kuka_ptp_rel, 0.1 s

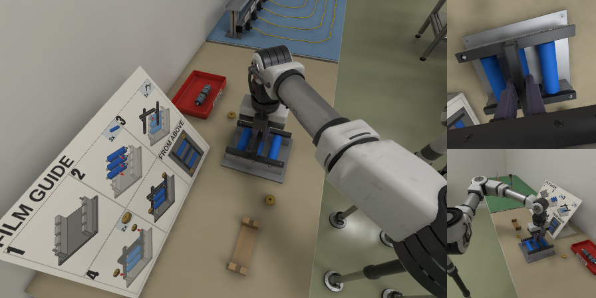R joints -69 103 90 123 79 82 -143, 639 45 82, 0 0 -100, -100 1 0, 13. Torso joints 602. Base. Camera 590 429 576, 22 -52 -82, -94 -33 -4

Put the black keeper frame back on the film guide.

PTP_REL {A1 0.04, A2 -0.09, A3 0.19, A4 0.03, A5 0.19, A6 -0.11, A7 -0.05}
GRIP(0.0)
